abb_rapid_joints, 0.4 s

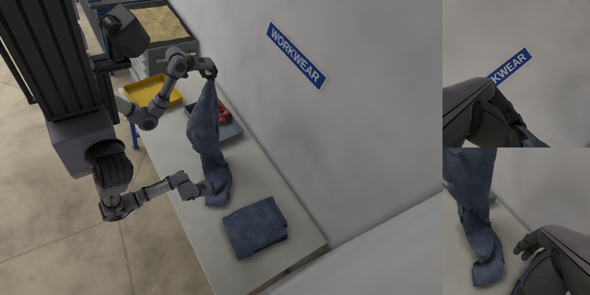R joints -13 -6 115 6 -64 -19, 410 -214 1106, 5 1 -100, 97 25 5, 83, tips 15 -2 124, 25 96 126, 5 96 125, -15 95 122, -38 95 107. L joints 38 -15 115 1 -90 -13, 622 159 1497, 45 -13 -88, -85 24 -47, 0, tips 12 -41 124, 21 -49 125, 5 -51 126, -11 -47 122, -28 -48 109. Torso joints 793. Base. Camera 19 -706 2415, 39 43 -81, 86 -49 16
T_ROB_R: MoveAbsJ [-12.6,-6.5,114.6,5.7,-63.6,-19.1], vmax, fine, tool0;
T_ROB_R: g_MoveTo 82.9;
T_ROB_R: Set_thumb [15.2,-1.9,124.2];
T_ROB_R: Set_index [25.0,96.0,125.5];
T_ROB_R: Set_middle [5.0,96.0,125.4];
T_ROB_R: Set_ring [-15.1,95.5,122.0];
T_ROB_R: Set_little [-38.1,94.6,106.9];
T_ROB_L: MoveAbsJ [38.5,-14.7,114.9,0.8,-89.9,-13.0], vmax, fine, tool0;
T_ROB_L: g_MoveTo 0.0;
T_ROB_L: Set_thumb [11.8,-40.5,123.6];
T_ROB_L: Set_index [20.5,-48.9,125.2];
T_ROB_L: Set_middle [5.0,-50.8,126.4];
T_ROB_L: Set_ring [-10.8,-47.3,122.1];
T_ROB_L: Set_little [-28.3,-48.2,108.8];
Set_torso [792.7];
Set_base [0.0,0.0,0.0];

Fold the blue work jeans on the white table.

T_ROB_R: MoveAbsJ [-12.5,-6.4,114.6,5.8,-63.6,-19.1], vmax, fine, tool0;
T_ROB_R: g_MoveTo 83.3;
T_ROB_R: Set_thumb [15.1,-1.9,124.2];
T_ROB_R: Set_index [24.8,96.1,125.5];
T_ROB_R: Set_middle [5.0,95.8,125.7];
T_ROB_R: Set_ring [-15.1,95.6,122.0];
T_ROB_R: Set_little [-38.2,94.2,107.2];
T_ROB_L: MoveAbsJ [38.7,-14.8,114.8,0.5,-90.1,-13.1], vmax, fine, tool0;
T_ROB_L: Set_thumb [20.1,-74.9,105.1];
T_ROB_L: Set_index [18.6,-28.0,114.5];
T_ROB_L: Set_middle [5.0,-38.8,119.6];
T_ROB_L: Set_ring [-11.3,-47.8,121.8];
T_ROB_L: Set_little [-28.7,-48.9,109.7];
Set_base [0.0,-1.5,0.0];
